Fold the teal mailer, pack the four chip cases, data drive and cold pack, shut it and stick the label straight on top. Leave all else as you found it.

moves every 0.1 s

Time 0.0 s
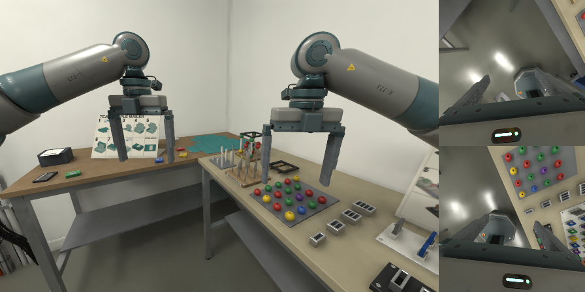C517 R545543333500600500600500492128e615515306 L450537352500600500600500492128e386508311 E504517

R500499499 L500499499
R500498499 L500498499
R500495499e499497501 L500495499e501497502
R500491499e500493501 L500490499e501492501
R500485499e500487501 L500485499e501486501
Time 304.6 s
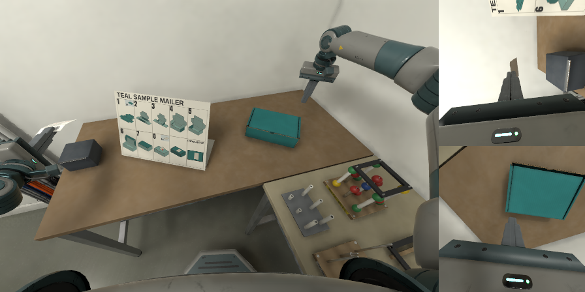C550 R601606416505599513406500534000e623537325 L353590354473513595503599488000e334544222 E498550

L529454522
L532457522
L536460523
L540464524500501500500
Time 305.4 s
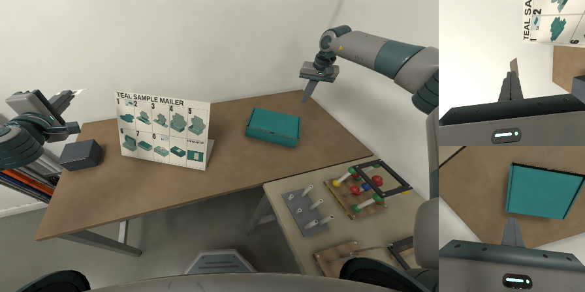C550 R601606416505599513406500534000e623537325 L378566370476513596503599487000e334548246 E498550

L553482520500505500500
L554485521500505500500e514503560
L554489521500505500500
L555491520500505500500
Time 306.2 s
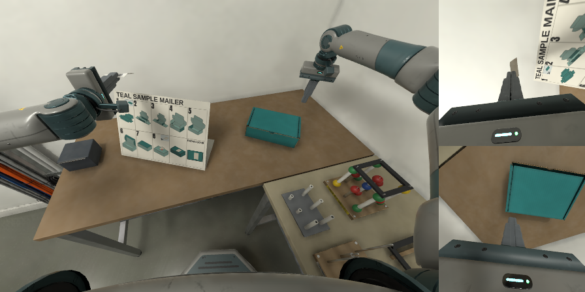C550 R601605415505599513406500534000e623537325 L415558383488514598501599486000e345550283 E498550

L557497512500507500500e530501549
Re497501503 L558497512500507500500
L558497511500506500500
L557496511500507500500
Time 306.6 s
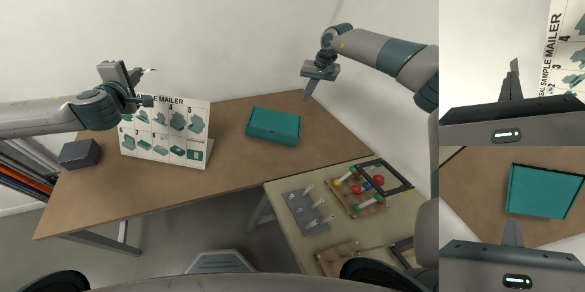C550 R601604415505599513406500534000e623536325 L432557388495514599500599486000e355548300 E498550

L555500509499507500500
L554499508500507500500
L555499507500507500500
L556500507500507500500
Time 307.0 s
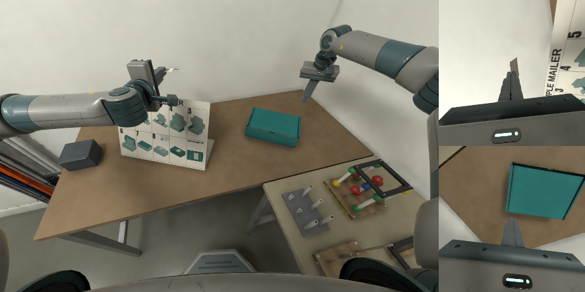C550 R601606415505599513406500534000e623537325 L451558391502515599499599485000e367550312 E498550

L556502506500507500500
L556504505500507500500e538503529
L556506503500507500500
L557506502500507500500
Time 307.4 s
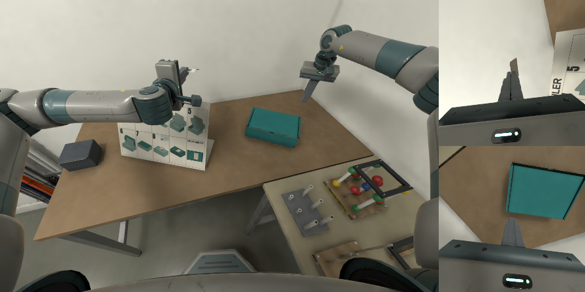C550 R601606415505599513406500534000e623537324 L470559394510515598498599485000e380552323 E498550

L557509501500507500500
L556511501500507500500e542508522
L555514500500507500500
L555516500500507500500
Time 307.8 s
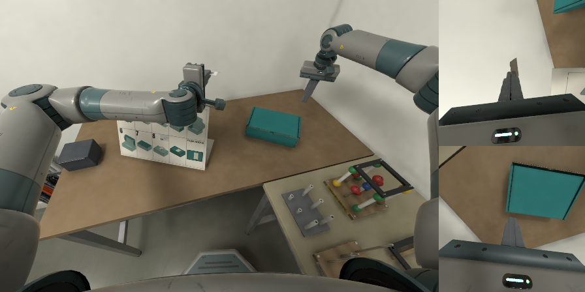C550 R601605415505599513406500534000e623537324 L492562395519515597496599486000e395553331 E498550

L554518501499507500500
L553520502499506500500e540515513
L552522503500506500500
L552523503500506499500e541516509
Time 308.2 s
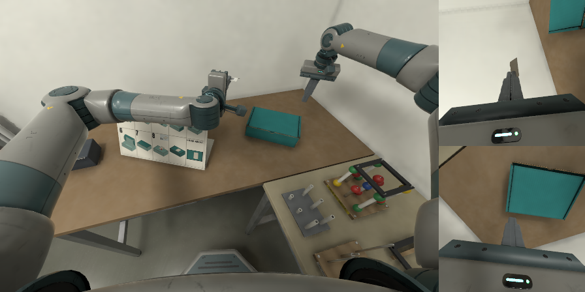C550 R601605415505599513406500534000e623536324 L508568396525516596495599485000e409558336 E498550

L552526503500506499500
L551524503500505499500
L551526504500505500500e543518504
L550526505500504500500
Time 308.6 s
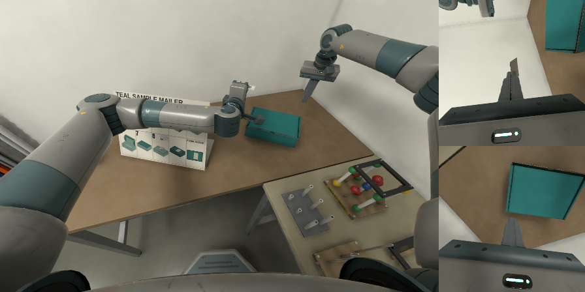C550 R601605415505599513406500534000e623537324 L528578398531516594495599485000e423565338 E498550

L549528507500504500500
L547529507500503500500e542517499
L545530508
L544531507
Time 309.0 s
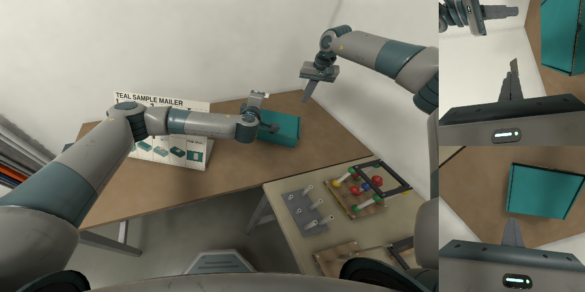C550 R601606415505599513406500534000e623537324 L543588401534516593494599485000e437571338 E498550

L543533506500501500500
L542535504e545521491
L539537500
L537537496
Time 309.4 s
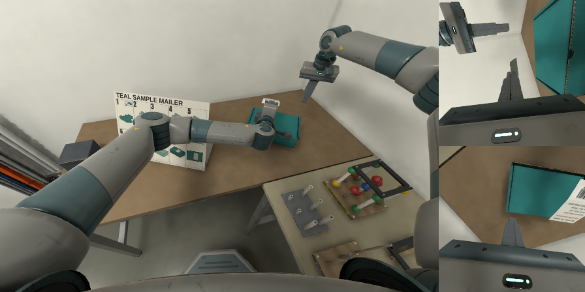C550 R601606415505599513406500534000e623537324 L558600403535516592494599485000e452579335 E498550

L532536493
L528531492
L521526492e527515488
L516520493
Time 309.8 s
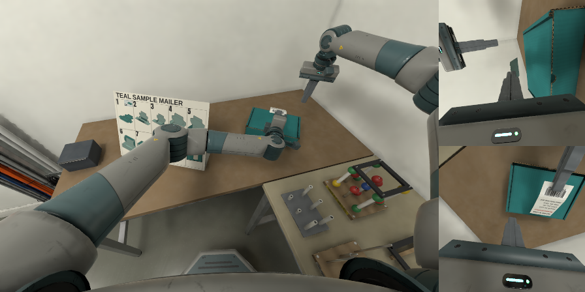C550 R601606415505599513406500534000e623537324 L571613401535516592494599485000e463586330 E498550

L509512495
hold
hold
hold
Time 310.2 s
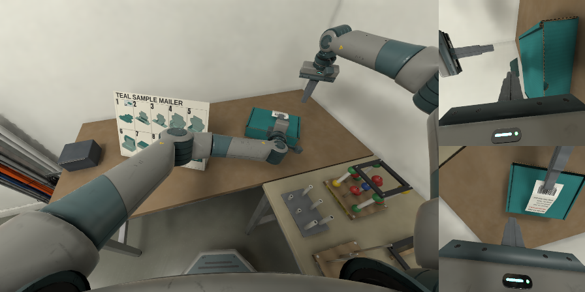C550 R601606415505599513406500534000e623537324 L573616400535516592494599485000e466587329 E498550

hold
hold
L498498499
L497498499
hold
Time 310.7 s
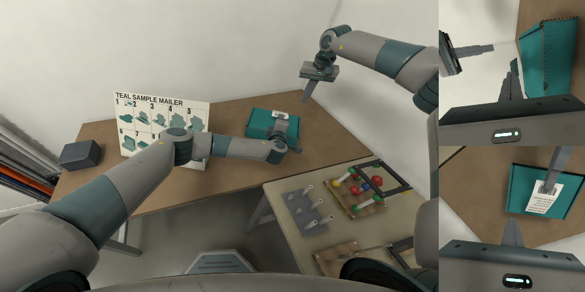C550 R601606415505599513406500534000e623537324 L573616400535516592494599485000e466587329 E498550

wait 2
L499499499
hold
R497500498 L499501499
R493502498499500500500 L499505499
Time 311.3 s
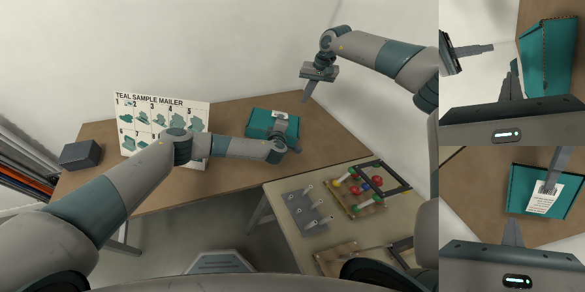C550 R601606415505599513406500534000e623537324 L573616400535516592494599485000e466587329 E498550

R487505499498500501500 L499508499
R483508500 L499510499
R480510500498500501500 L499510499
R477513500498500500500 L499510499
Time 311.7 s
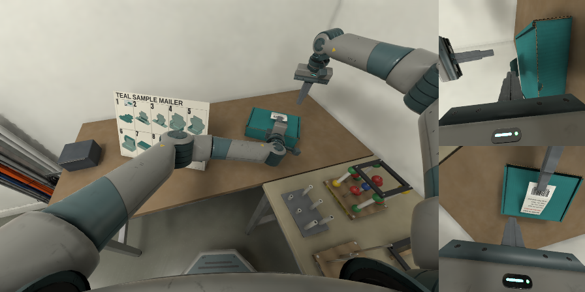C550 R595609415504599511406500535000e620538326 L573620400535516592494599485000e466590328 E498550

R475514500498500500500 L500509498
R474516500498500501500 L500509498
R474516500498500501500 L499508498
R476518499 L499507498
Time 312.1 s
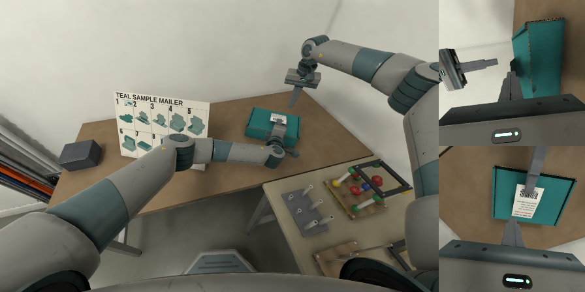C550 R587615416503600508406500535000e615541330 L573624400535516592494599485000e467592327 E498550

R477518499498500500500 L499506497
R479518499 L499507497e504502498
R482517499498500501500 L499507497
R486516499 L498507498
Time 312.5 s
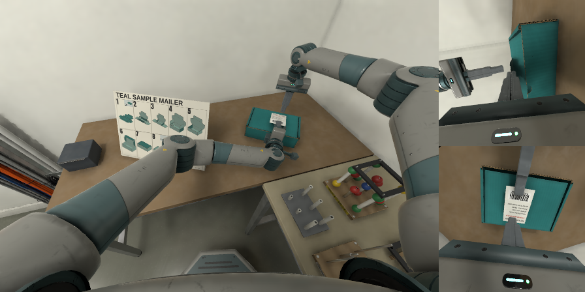C550 R581621416503600506406501535000e610544333 L573626400535516592494599485000e468593326 E498550

R491514499 L498506498
R494513499 L499506498
R497510498 L499504498
L499502498
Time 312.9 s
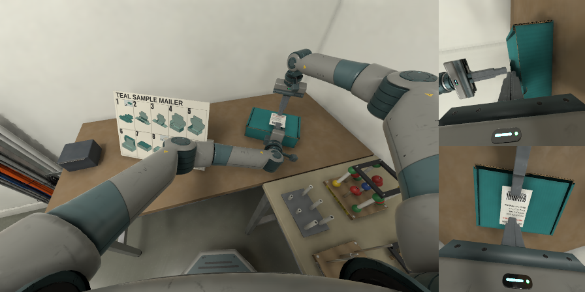C550 R579626416502600505406500535000e608547334 L573628399535516592494599485000e468594325 E498550

R499501499
R499499499
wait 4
R498498499
hold
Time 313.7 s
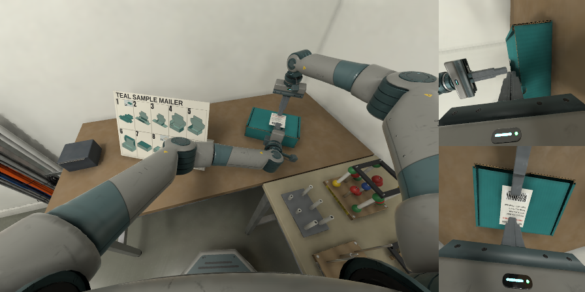C550 R579627416502600505406500535000e608548334 L573629399535516592494599485000e468594325 E498550

hold
R499502499
R500506500
R500509501
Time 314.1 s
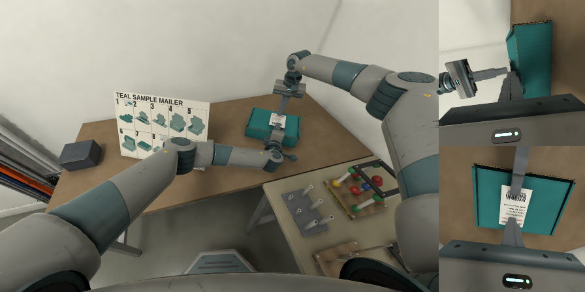C550 R578627416502600505406500535000e608548334 L573629399535516592494599485000e468594325 E498550

R500509501
R500508500500501500500
R499506498
R499504498
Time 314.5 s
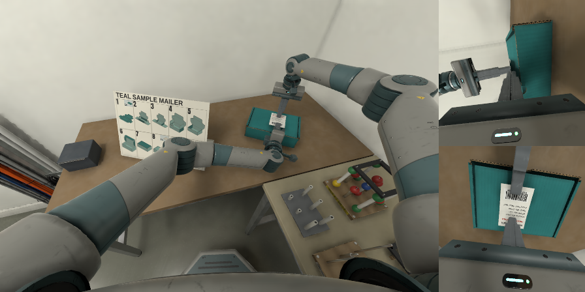C550 R579631417502600505406500535000e607550334 L573629399535516592494599485000e468594325 E498550

R499502498
R499502499
R499502499
hold
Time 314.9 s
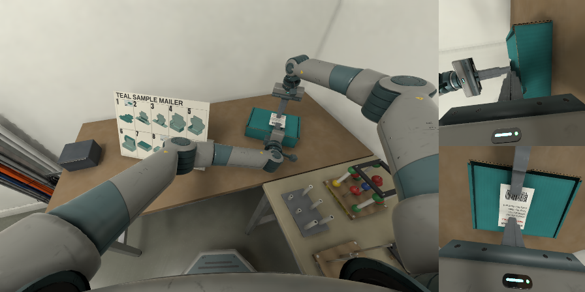C550 R579631417502600505406500535000e607550335 L573629400535516592494599485000e468594325 E498550

hold
L499498499500500500514
L499497499500500500509
L499498499
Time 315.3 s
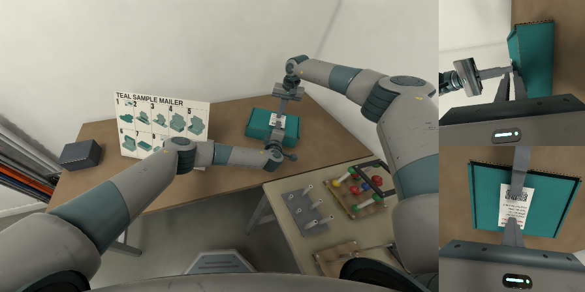C550 R579631417502600505406500535000e607551335 L573628400535515592494599486012e468594326 E498550

L499498499
L498497496
L496497492
L494498488
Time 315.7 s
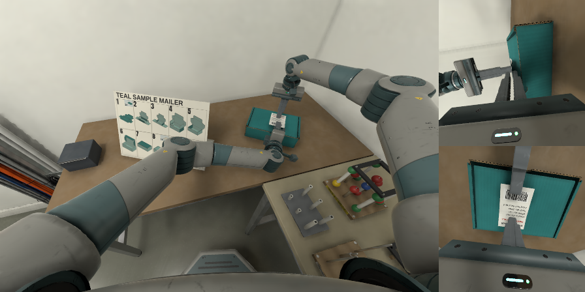C550 R579631417502600505406500535000e607550335 L572628399535516592494599485009e467594326 E498550

L493499486
L494498484
L494496484
L493494483e494500502
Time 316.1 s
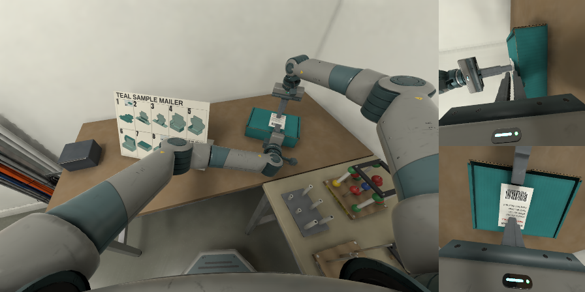C550 R579631417502600505406500535000e607550335 L571627394535516592494599485009e465595326 E498550

L493492483
L495493487
hold
hold
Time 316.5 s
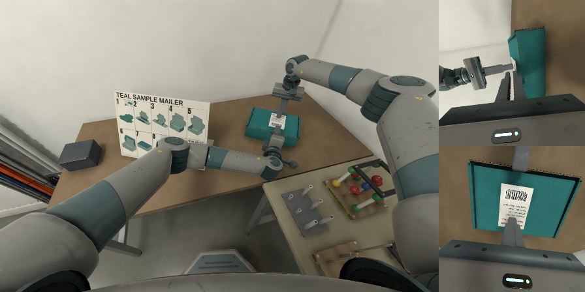C550 R579631417502600505406500535000e607550335 L569626389535516592494599485009e463595327 E498550

hold
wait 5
R500499499 L497496495
R500496498 L494493490
R498492494 L490490487
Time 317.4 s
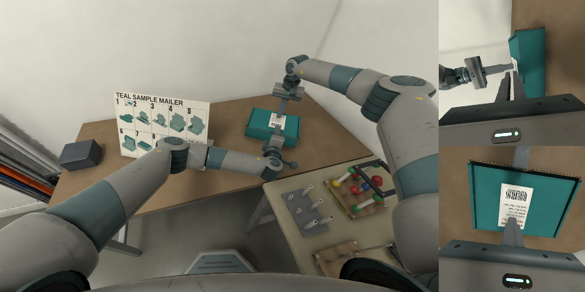C550 R579631417502600505406500535000e607550334 L568625388535516592494599485009e462595326 E498550

R496490489 L488488486499499500506
R493491481 L487486486
R492496477 L487486486499499500512
R491501478 L486487488499500501500
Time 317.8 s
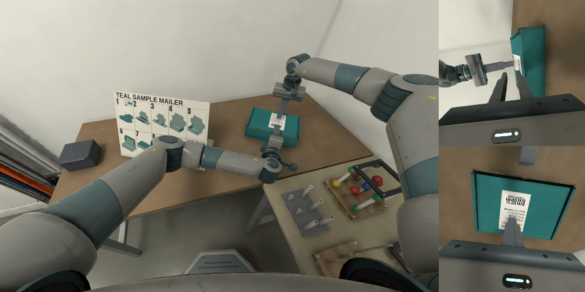C550 R577629412502600506406500535000e612548332 L565621383534517592494599484027e458594328 E498550

R492505484 L485487489499500501513e487493506
R494506491 L484487490
R497507495 L483487490499499500516
R499505498 L484487489
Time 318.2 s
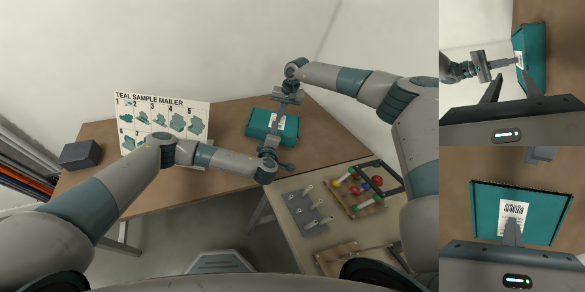C550 R575631408502600505406500535000e614549331 L559617380534519592493598483056e453592329 E498550

R499504498 L485488489499499500534
L486490490499500501500
L488492493499500501500
L492494496
